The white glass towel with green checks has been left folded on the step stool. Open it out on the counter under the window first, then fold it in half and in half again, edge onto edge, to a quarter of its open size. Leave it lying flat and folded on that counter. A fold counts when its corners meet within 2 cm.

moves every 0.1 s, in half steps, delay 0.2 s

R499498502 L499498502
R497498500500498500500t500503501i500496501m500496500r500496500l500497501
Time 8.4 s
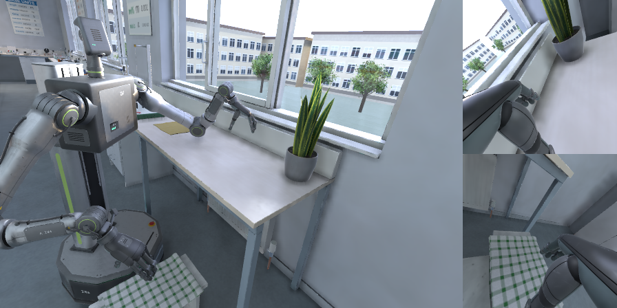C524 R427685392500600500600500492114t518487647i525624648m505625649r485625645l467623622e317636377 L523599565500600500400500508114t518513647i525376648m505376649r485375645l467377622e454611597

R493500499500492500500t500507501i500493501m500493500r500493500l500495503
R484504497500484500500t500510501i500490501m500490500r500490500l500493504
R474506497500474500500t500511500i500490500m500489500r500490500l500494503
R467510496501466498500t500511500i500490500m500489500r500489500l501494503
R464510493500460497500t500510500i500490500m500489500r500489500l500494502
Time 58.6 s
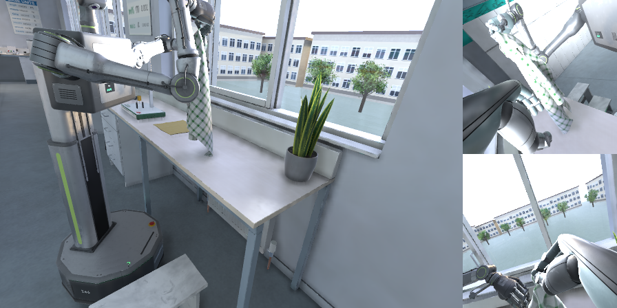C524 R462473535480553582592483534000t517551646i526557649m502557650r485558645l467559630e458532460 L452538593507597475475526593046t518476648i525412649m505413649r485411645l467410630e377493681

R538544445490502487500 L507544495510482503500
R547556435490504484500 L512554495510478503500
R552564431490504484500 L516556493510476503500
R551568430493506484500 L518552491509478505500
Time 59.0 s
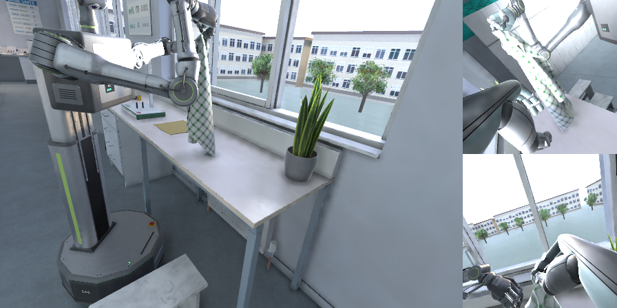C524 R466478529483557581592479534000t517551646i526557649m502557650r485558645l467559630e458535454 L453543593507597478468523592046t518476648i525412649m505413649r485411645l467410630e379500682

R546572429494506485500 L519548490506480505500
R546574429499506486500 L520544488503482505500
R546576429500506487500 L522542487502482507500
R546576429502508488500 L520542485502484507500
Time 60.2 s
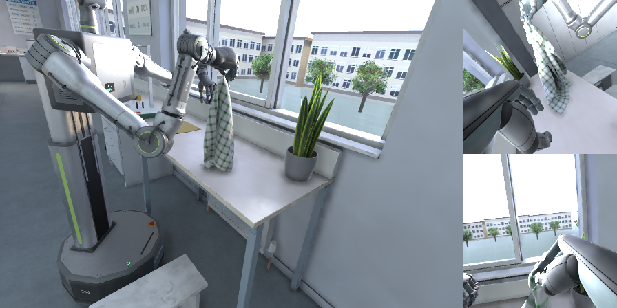C524 R495518494506562578588460525000t517551646i526557649m502558650r485558645l467559630e439572421 L465568589500599487437511577046t518476648i525412649m505413649r485411645l467410630e397554671

R546576432487506497500 L519530480499492492500
R546574432485506496500 L519530480498492490500
R548574433485508496500 L519528477498490490500
R548574433485508496500 L519528477498492490500
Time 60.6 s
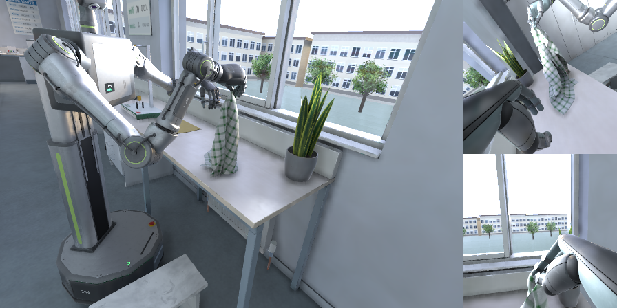C524 R504532482511566574588458524000t517551646i526557649m502558650r485558645l467559630e432578413 L469575585504599487433512573046t518476648i525412649m505413649r485411645l467410630e399565665

R547574435487508497500 L519528477498492490500
R545572436487508497500 L518528479501492490500
R542568441488508495500 L517526480499492492500
R531552453490506497500 L511520483501494493500
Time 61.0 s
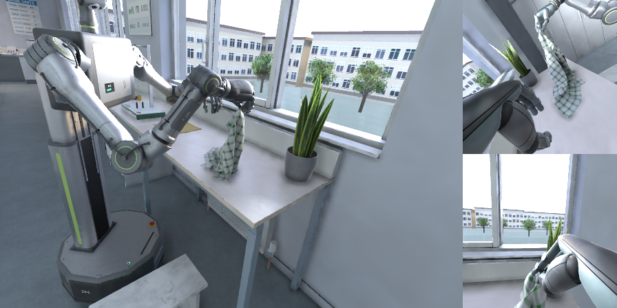C524 R514546470515572568587458525000t517551646i526557649m502557650r485558645l467559630e428580408 L474580582510598485430517569046t518476648i525412649m505413649r485411645l467410630e399576658

R521536465493504496500 L507514488499496494500
R510518482
L500502497
hold
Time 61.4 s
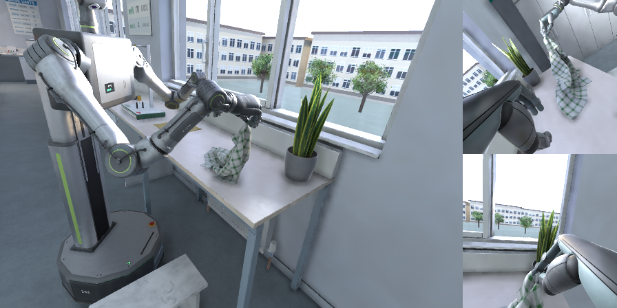C524 R521556461519576562588458524000t517551646i526557649m502557650r485558645l467559630e425582405 L477584579515598486428520566046t518476648i525412649m505413649r485411645l467410630e399584651

hold
hold
hold
R497498500 L501498498
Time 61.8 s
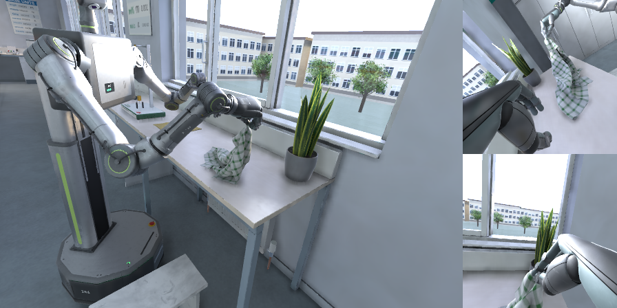C524 R521557461520576562587458524000t517551646i526557649m502557650r485558645l467559630e425582405 L477585578516598486428521566046t518476648i525412649m505413649r485411645l467410630e398585651

hold
hold
R498498499
hold
hold
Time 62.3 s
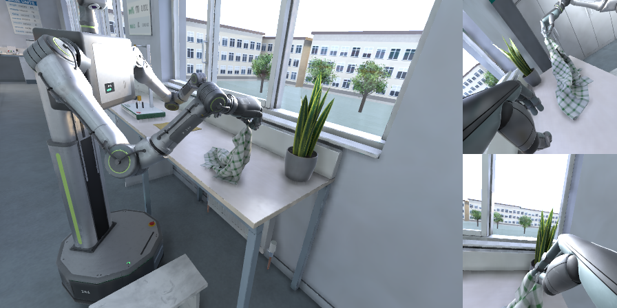C524 R521558461520576562587458524000t517551646i526557649m502557650r485558645l467559630e425582405 L477585578515598486428521566046t518476648i525412649m505413649r485411645l467410630e399585650

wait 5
R498496499 L498500490499504502500t500498500i500502500m500502500r500502500l500501500
R500492500 L498504477499510504500t500496500m500501500r500503500l500503500
R503488503 L497510456495518509500t501486498i500507499m500504499r500503500
R507484504 L497516438494526513500t500498500i500502500m500501500l500501500
R509482505 L497522422493532518500t500493499i500505500m500503500
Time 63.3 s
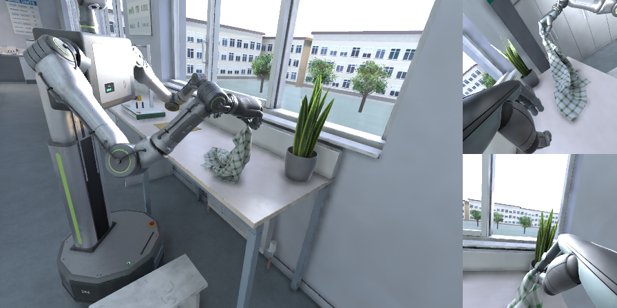C524 R522557461520576562587458524000t517551646i526557649m502557650r485558645l467559630e425582406 L477586576513598484430520569042t518474648i525414649m505414649r485413645l467411630e400586649

R510478503 L498524415493536518500t499506501i500498501m500500501
R509476505 L498526412493538518500i500498500
R509476505 L498524412493538518500m500499500
R509478508 L498524412492538519500
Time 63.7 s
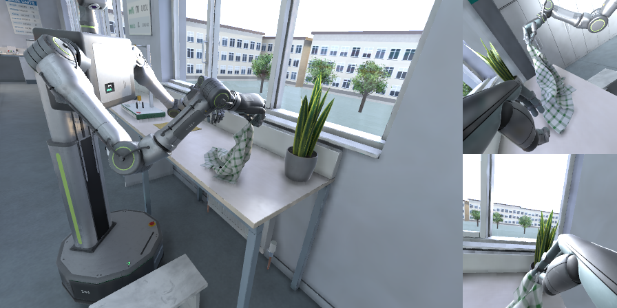C524 R524554462520576562587458524000t517551646i526557649m502557650r485558645l467559630e427580407 L477590563500598479443517580035t518469648i525417649m505416649r485415645l467412630e408594634

R510478506 L496524411492538519500
R510476506 L496526411492536519500
R510476506 L498526409493536518500
R509476508 L499526411492536516500
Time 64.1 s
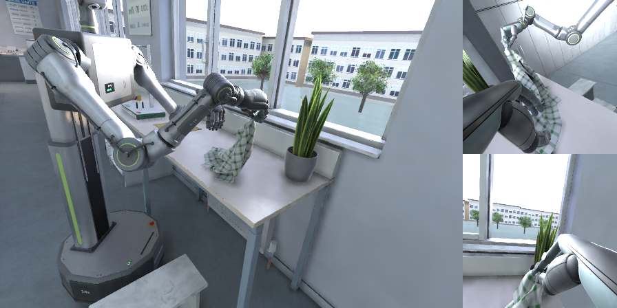C524 R526550463520576562587458524000t517551646i526557649m502557650r485558645l467559630e430577408 L476595547483596476461516591040t517473648i525415649m505415649r485415645l467412630e417600613

R509476508 L498526412492536516500
R509478508 L499528413493532515500
R509480508 L500528416494528513500
R509478508 L501530418495518509500
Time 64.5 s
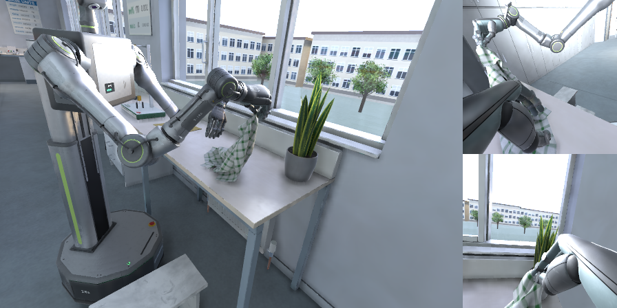C524 R528547464520576562587458524000t517551646i526557649m502557650r485558645l467559630e433574409 L476600531467592477481517597040t517473648i525415649m505415649r485415645l467412630e424601593

R508478506 L503532422499510504500
R508480506 L505534426500504500500
R506482508 L505534429
R506482508 L504532433
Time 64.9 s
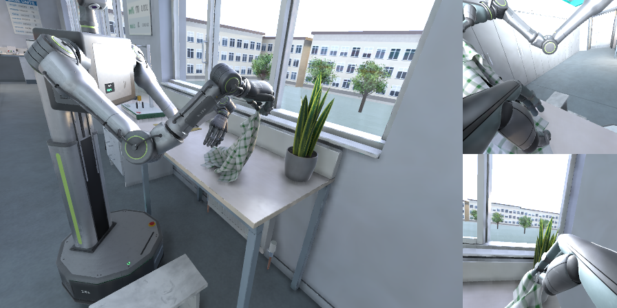C524 R530544465520576562587458524000t516551646i526557649m502557650r485558645l467559630e436571410 L476606516459589479491518598040t517473648i525415649m505415649r485415645l467412630e427600576

R506482508 L504530439
R505486507 L504522451
R502490504 L503516466
R500492503
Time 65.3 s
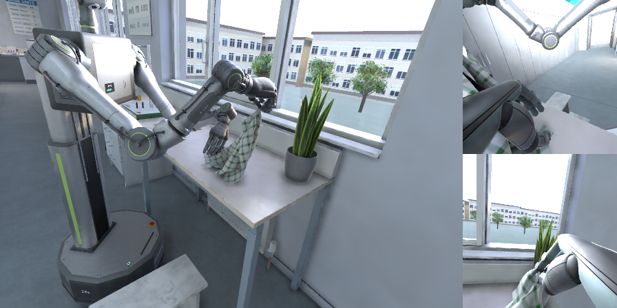C524 R532541466520576562587458524000t516551646i526557649m502557650r485558645l467559630e438569411 L477612504459589480491519598040t517473648i525415649m505415649r485415645l467412630e426600565

L498502493
L497498500
hold
hold
